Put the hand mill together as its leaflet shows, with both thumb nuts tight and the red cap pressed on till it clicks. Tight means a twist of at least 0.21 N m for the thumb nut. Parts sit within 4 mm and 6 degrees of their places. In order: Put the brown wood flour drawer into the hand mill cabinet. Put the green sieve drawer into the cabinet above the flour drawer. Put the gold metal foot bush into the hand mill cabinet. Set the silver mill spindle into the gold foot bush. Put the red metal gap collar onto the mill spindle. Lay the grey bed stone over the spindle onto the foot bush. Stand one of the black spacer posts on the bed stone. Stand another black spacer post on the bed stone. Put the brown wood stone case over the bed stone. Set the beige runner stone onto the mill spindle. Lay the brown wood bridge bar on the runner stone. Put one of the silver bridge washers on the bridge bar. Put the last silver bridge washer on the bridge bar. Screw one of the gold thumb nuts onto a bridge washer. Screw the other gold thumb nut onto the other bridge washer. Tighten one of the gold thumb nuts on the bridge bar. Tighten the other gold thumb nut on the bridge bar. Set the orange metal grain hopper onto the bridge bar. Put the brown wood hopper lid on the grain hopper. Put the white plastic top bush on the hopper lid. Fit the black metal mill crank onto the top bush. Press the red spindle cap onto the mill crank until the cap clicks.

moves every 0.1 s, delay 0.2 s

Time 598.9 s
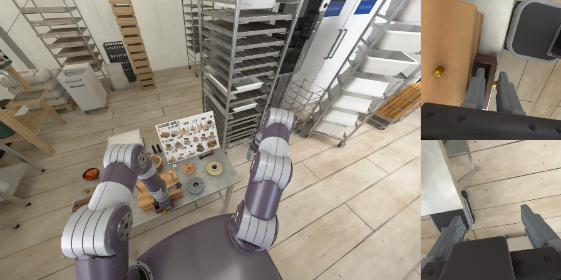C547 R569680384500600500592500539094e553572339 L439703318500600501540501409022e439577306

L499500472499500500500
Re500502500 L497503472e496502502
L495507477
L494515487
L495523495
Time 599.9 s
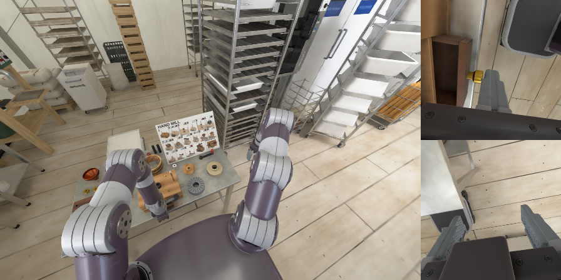C547 R569680384500600500592500539094e553572339 L436713307500600500540500408000e436585308

L493500513
L495500511
hold
hold
hold
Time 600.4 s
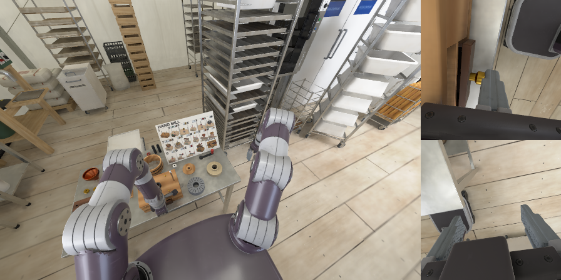C547 R569680384500600500592500539094e553572339 L433713313500600500540500408000e434586308

hold
hold
L499499498
hold
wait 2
L500499500
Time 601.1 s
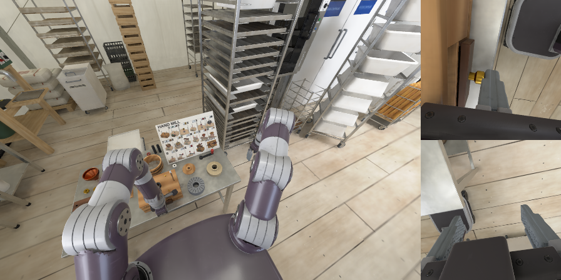C547 R569680384500600500592500539094e553572339 L433713313500600500540500408000e434586308

L499499502
L498500503
L498500503
L498499503
L498499504
L498499505
